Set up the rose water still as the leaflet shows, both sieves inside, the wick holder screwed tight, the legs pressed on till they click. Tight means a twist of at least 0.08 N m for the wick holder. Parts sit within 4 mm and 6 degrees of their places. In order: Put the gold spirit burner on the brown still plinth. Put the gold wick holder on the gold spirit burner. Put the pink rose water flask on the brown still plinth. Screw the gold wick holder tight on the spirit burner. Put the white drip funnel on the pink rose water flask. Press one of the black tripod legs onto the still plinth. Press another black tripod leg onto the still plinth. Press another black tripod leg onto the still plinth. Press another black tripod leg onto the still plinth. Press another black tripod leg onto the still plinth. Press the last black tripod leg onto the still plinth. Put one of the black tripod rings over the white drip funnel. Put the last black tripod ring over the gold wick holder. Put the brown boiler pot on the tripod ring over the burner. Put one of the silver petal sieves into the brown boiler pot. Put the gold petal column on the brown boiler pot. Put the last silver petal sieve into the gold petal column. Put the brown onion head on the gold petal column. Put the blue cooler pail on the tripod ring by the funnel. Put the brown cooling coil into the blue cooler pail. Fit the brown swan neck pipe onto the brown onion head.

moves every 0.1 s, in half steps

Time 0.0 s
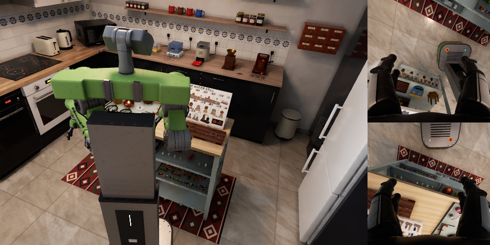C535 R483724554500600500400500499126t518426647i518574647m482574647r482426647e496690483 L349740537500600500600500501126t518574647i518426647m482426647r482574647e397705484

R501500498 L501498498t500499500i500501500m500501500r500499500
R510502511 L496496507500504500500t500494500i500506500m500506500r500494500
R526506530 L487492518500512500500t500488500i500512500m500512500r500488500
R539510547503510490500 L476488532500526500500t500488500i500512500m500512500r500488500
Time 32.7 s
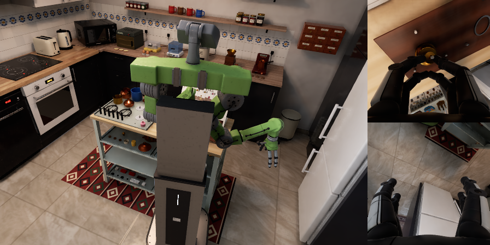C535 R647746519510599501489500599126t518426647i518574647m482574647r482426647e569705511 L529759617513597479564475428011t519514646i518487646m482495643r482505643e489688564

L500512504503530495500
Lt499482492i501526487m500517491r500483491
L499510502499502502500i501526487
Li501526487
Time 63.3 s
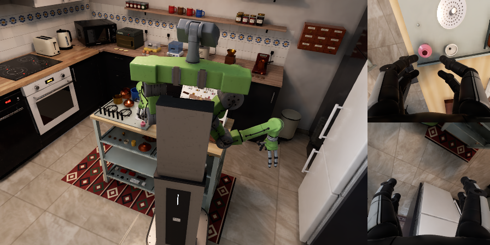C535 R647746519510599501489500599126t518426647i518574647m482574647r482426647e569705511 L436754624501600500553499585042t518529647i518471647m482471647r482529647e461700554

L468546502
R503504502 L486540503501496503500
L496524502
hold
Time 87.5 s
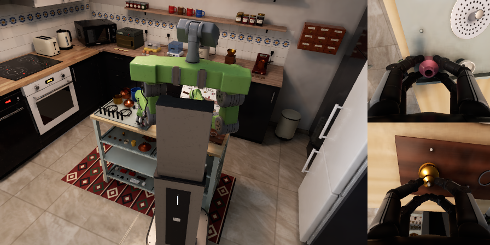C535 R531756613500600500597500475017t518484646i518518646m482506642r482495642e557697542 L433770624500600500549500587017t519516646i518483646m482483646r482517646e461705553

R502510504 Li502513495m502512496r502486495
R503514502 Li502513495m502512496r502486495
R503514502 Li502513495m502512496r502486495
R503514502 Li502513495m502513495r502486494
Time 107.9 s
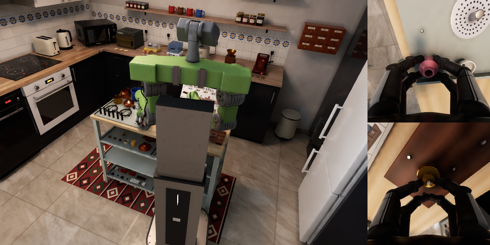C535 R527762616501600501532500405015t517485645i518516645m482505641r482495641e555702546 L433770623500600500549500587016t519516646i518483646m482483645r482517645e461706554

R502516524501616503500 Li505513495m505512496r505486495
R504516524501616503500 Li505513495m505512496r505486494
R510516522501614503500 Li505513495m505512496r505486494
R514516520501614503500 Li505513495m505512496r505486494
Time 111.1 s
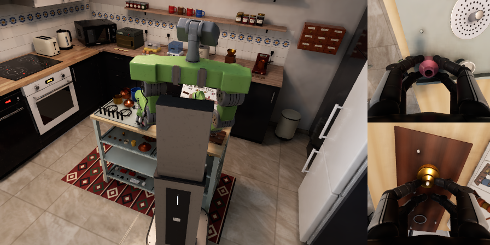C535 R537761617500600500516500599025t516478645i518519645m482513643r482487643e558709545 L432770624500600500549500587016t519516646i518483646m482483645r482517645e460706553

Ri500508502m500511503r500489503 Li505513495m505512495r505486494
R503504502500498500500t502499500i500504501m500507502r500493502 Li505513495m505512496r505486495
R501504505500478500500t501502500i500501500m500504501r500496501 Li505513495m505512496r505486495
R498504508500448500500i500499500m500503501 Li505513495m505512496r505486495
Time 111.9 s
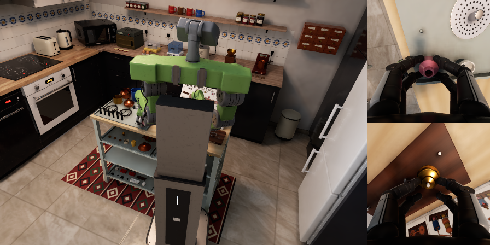C535 R535761620500600500435500576031t519476646i518524647m482523647r482477647e557707548 L433770624500600500549500587016t519516646i518483646m482483645r482517645e461706553

R489504514500378500500 Li505513495m505512496r505486495
R487504511500380500500 Lt499491496i505513495m505512496r505486494
R484504507500380500500 Li505513495m505512496r505486494
R482504503500378500500 Li505513495m505512496r505486495
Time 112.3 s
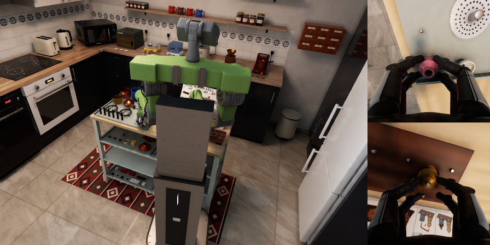C535 R532762622500600500400500500031t519476646i518524647m482523647r482477647e556704550 L433770624500600500549500587016t519515645i518483646m482483645r482516645e461706553

R482504499500378500500 Li505513495m505512496r505486495
R484506495498378499500 Li505513495m505513496r505486495
R486504492500378500500 Li505513495m505513495r505486494
R490504489500380500500e495490481 Li505513495m505513495r505486494e498504492
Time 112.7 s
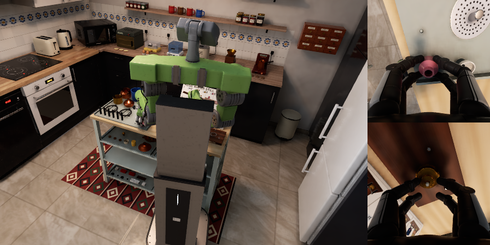C535 R528762620500600500436500423031t519476646i518524647m482523647r482477647e555703550 L433770624500600500549500587016t519515645i518483646m482483646r482516645e461706553

R494504487500378500500 Li505513495m505513495r505486494
R496504484500378500500 Li505513495m505512496r505486495
R499506483500378500500 Li505513495m505512496r505486495
R505502484500378500500 Li505513495m505513496r505486495
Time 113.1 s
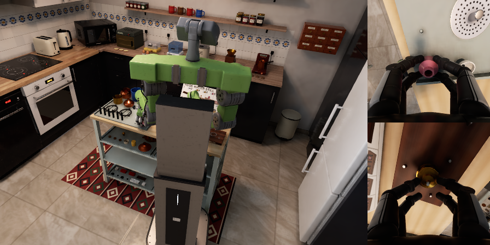C535 R527762617500600501517501401031t519476646i518524647m482523647r482477647e555702546 L433770624500600500549500587016t519515645i518483646m482483646r482516645e461706553

R509504485498378499500 Li505513495m505513495r505486494
R513504487498380499500 Lt499492497i505513495m505513495r505486494
R513504489500378500500 Li505513495m505513495r505486494
R517504492500378500500 Li505513495m505513495r505486494
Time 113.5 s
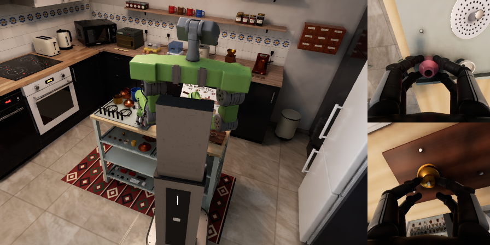C535 R529762613500600501586500449031t519476646i518524647m482523647r482477647e556701543 L433770624500600500549500587016t519515645i518483646m482483646r482516645e461706553

R519504495500378500500 Li505513495m505513495r505486494
R522504499498378499500 Li505513495m505513495r505486494
R521504504498380499500 Li505513495m505513495r505486495
R521504508498380499500 Li505513495m505513495r505486495
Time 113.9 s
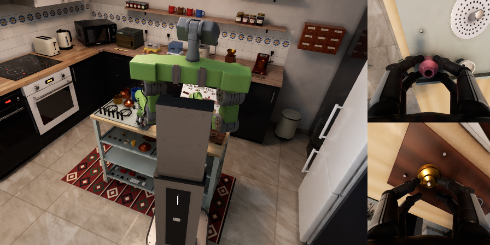C535 R533762613501600500595499532031t519476646i518524647m482523647r482477647e558699542 L433770624500600500549500587016t519515645i518483646m482483646r482516645e461706553

R516504512500394500500 Li505513495m505513495r505486495
R512502512500414500500t500501500i500499500m500499500r500502500 Li505513495m505513495r505486494
R508504507500448500500t500506500i500493500m500493500r500507500 Li505513495m505513495r505486494
R504502505500478500500t500511500i500488500m500489500r500511500 Li505513495m505513495r505486494
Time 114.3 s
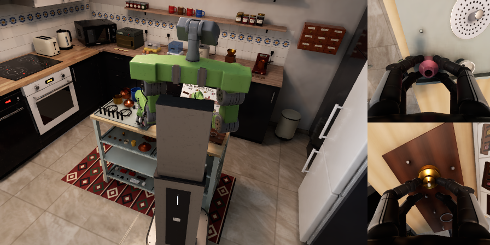C535 R535762614500600501566499575025t519480646i518521647m482520647r482480647e558697542 L433770624500600500549500587016t519515645i518483646m482483646r482516645e461706553

Rt500505499i500492498m500492498r500508498 Li505513495m505513495r505486494
Rt500513495i500479491m500480491r500521491 Li505513495m505513495r505486494
Rt500523487i500464479m500469481r500532480 Li505513495m505513495r505486495
Rt500528484i500460475m500467478r500533478 Li505513495m505513495r505486495
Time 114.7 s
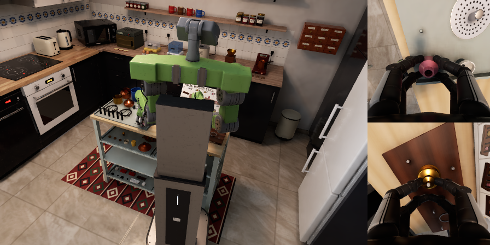C535 R535762614501600501565499576017t519483646i518517646m482506641r482495641e558697542 L433770624500600500549500587016t519515645i518483646m482483646r482516645e461706553

R501510503t500530484i500459475m500471482r500528482 Li505513495m505513495r505486495
R501514503 Li505513495m505513495r505486494
R502516501 Li505513495m505513495r505486494
Li505513495m505513495r505486494
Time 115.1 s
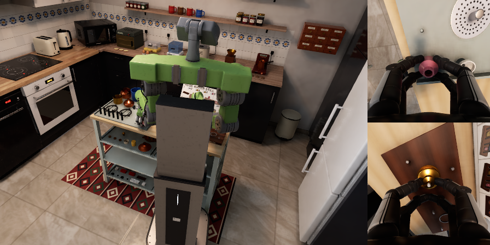C535 R535762615501600502565498576017t519484645i518517645m482505642r482495642e558697542 L433769623500600500549500587016t519515645i518483646m482483646r482516645e461706553

Li505513495m505513495r505486494
Li505513495m505513495r505486495
Li505513495m505513495r505486495
R499518497497518501500 Li505513495m505513495r505486495
R496520495496544502500 Li505513495m505513495r505486494
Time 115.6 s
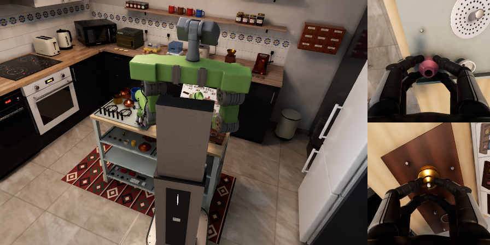C535 R535762615500600502571498570017t519484645i518517645m482505642r482495642e558697542 L433770624500600500549500587016t519515645i518483646m482483646r482517645e461706553

R494522494495570501500 Li505513495m505513495r505486494
R491524492495588501500 Li505513495m505513495r505486494
R490526494496598500500 Li505513495m505513495r505486495
R489524495495600501500 Li505513495m505513495r505486495
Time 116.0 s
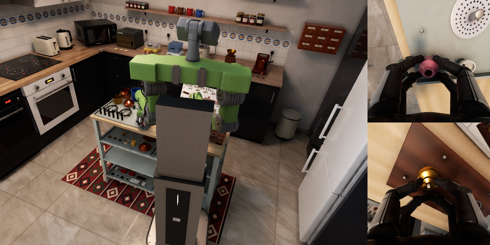C535 R533762614501600502599499516016t518484645i518516644m482505642r482495642e558699542 L433769623500600500549500587016t519515645i518483646m482483646r482516645e461706553

R488524497495602501500 Li505513495m505513495r505486495
R487524499496602502500 Li505513495m505513495r505486494
R487524502496600502500 Li505513495m505513495r505486494
R488524504495600504500 Li505513495m505513495r505486494
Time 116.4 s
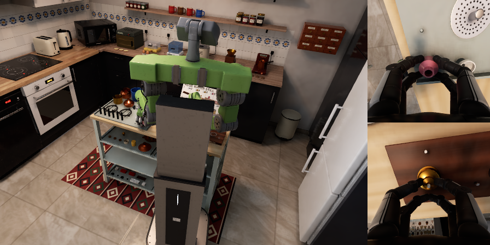C535 R530762614501600502585500448016t518484645i518516644m482505642r482495642e557701543 L433769623500600500549500587016t519515645i518483646m482483646r482516645e461706554

R489524507495602504500 Li505513495m505513495r505486495
R491524511497602505500 Li505513495m505513495r505486495
R493524512498600503500 Li505513495m505513495r505486495
R494524513498600503500 Li505513495m505513495r505486494
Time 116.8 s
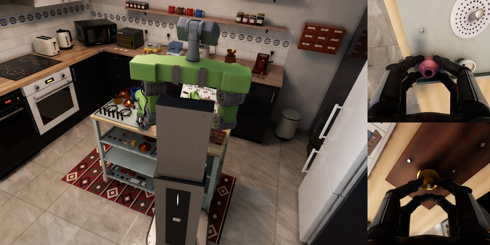C535 R528762617502600501531501405016t519484645i518517644m482505642r482495642e555701546 L433769623500600500549500587016t519515645i518483646m482483646r482517645e461706554

R498524515498600503500 Li505513495m505513495r505486494
R501524514500600504500 Li505513495m505513495r505486494
R502524515500600504500 Li505513495m505513495r505486495
R505524515501600503500 Li505513495m505513495r505486495
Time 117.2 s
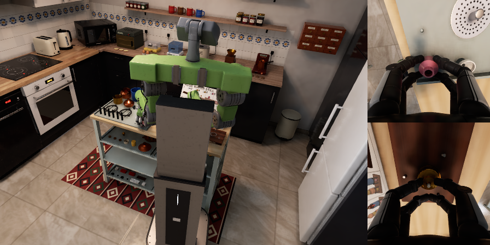C535 R528762619501600500462500408016t519484645i518516644m482505642r482495642e554702549 L433769623500600500549500587016t519515645i518483646m482483646r482516645e461706554

R508524514501602503500 Li505513495m505513495r505486495
R511524513501602503500 Li505513495m505513495r505486494
R513524513502602501500 Li505513495m505513495r505486494
R515524509502602501500 Li505513495m505513495r505486494
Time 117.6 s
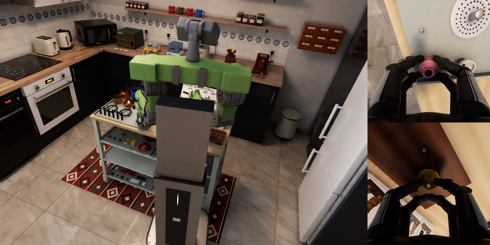C535 R530762621501600500411500455016t518484645i518516644m482505642r482495642e555702551 L433769623500600500549500587016t519515645i518483646m482483646r482516645e461706554

R517524506502602501500 Li505513495m505513495r505486495
R517524503502600501500 Li505514495m505513495r505486495
R518526501500602500500 Li505514495m505513495r505486495
R517526499500602500500 Li505513495m505513495r505486494
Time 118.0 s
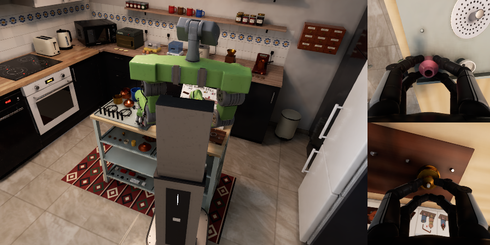C535 R533762622500600500403500523016t518483645i518516644m482505642r482495642e556704551 L433769623500600500549500587016t519515645i518483646m482483646r482517645e460706554

R518526494500602500500 Li505513495m505513495r505486494
R516526493501602498500 Li505513495m505513495r505486494
R515526490501604498500 Li505514495m505513495r505486495
R513526487500604500500 Li505514495m505513495r505486495
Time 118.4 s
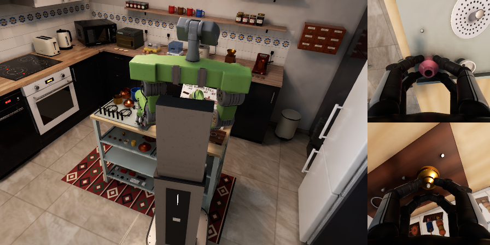C535 R535762620500600501441499581016t518483645i518516644m482505642r482495642e557706549 L433769623500600500549500587016t519515645i518483646m482483646r482516645e460706554

R511526486500602500500 Li505514495m505513495r505486495
R508526486498602499500 Li505514495m505513495r505486495
R506526487498590499500 Li505514495m505513495r505486494
R503526488498574499500 Li505514495m505513495r505486494
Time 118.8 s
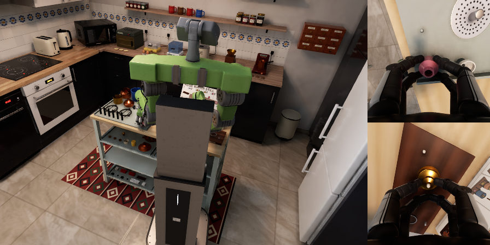C535 R536762618499600501502499600016t518483645i518516644m482505642r482495642e558708546 L433769623500600500549500587016t519515645i518483646m482483646r482517645e461706554

R502526492499546497500 Li505514495m505513495r505486494
R505524496498522496500 Li505514495m505513495r505486495
Li505514495m505513495r505486495
Li505514495m505513495r505486495
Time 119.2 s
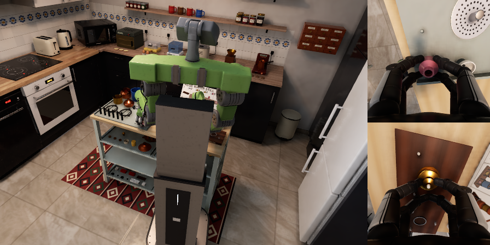C535 R536762617500600501516499599016t518484645i518516644m482505642r482495642e558708545 L432770623500600500549500587016t519515645i518483646m482483646r482517645e461706554

Li505514494m505513495r505486494
R505518499 Li505514494m505513495r505486494
R505508499t500525488i500465482m500476485r500525485 Li505514494m505513495r505486494
R505506499t500511496i500484495m500489495r500511495 Li505513495m505513495r505486495
R505506499t499499500i500501500m500500501r500500501 Li505513495m505513495r505486495
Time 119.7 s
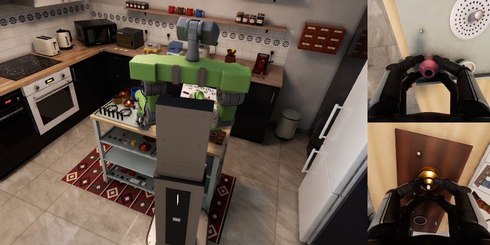C535 R536762617500600500516500599016t519484646i518516645m482505642r482494642e558708545 L433770624500600500549500587016t519515645i518483646m482483646r482517645e461706553

R505506499500500500500t499498500m500501500r500499500 Li505513495m505513495r505486495
Rt500498499i500502499m500501499r500499499 Li505513495m505513495r505486494
Rt500498500i500501500m500501499r500499499 Li505513495m505513495r505486494
Rt500496500i500503500m500503500r500497500 Li505513495m505513495r505486494
